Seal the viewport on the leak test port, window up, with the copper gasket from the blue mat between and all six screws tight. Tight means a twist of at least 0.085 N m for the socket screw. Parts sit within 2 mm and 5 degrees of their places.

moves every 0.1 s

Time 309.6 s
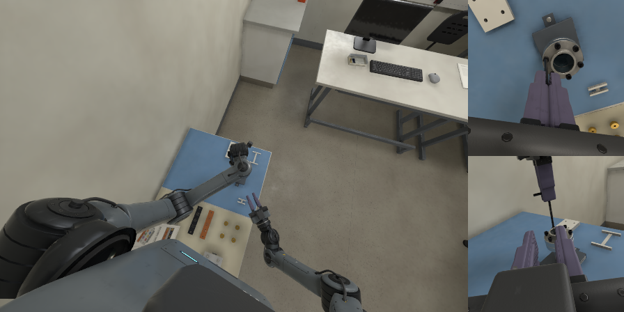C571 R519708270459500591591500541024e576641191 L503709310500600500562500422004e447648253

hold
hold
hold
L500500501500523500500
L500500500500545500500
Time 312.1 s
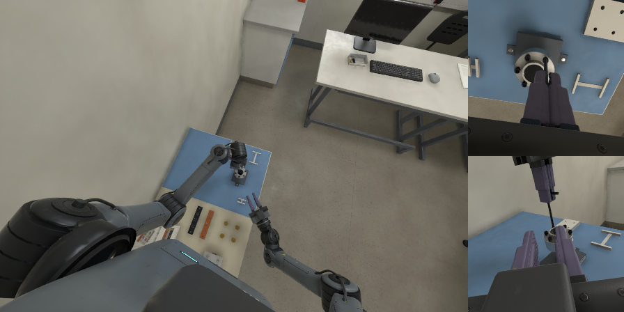C571 R519708270459500591591500541024e576641191 L503710310501600500542499591004e440649251

L500500501500553501500e508497516
L500500501500553500500
L500500501500554500500e504497513
L500500501501549501500e501498507
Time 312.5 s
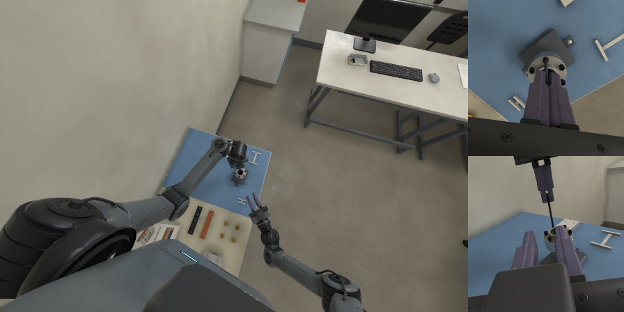C571 R519708270459500591591500541024e576641191 L503710310501600500595500531004e443648257

L500497501
L499493501500497500500
L499494501500471500500
L500498499500454500500
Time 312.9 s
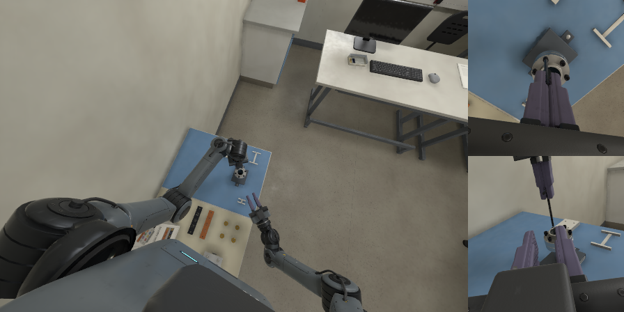C571 R519708270459500591591500541024e576641191 L503708310500600500596500529004e445648254

L499500499501448500500
L499500500501448500500
L500500500500448500500
L500500499500448500500
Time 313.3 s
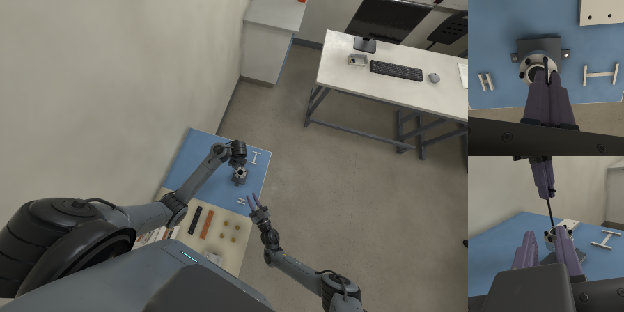C571 R519708270459500591591500541024e576641191 L503708310500600500555500584004e441649250

L500500499500448500500
L500500499500448500500
L500500499501448500500
L500500499501448500500
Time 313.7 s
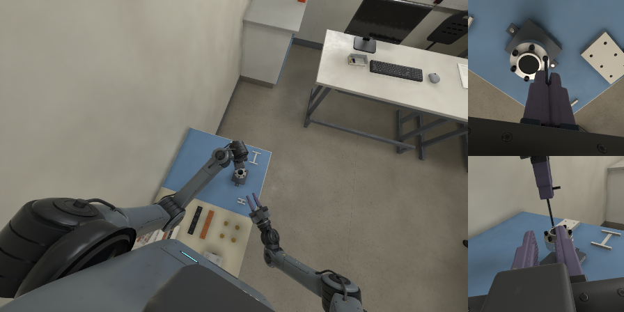C571 R519708270459500591591500541024e576641191 L503708310500600500468500595004e439650248

L500500499500448500500
L501500500500448500500
L501500500500448500500
L501500500500448500500
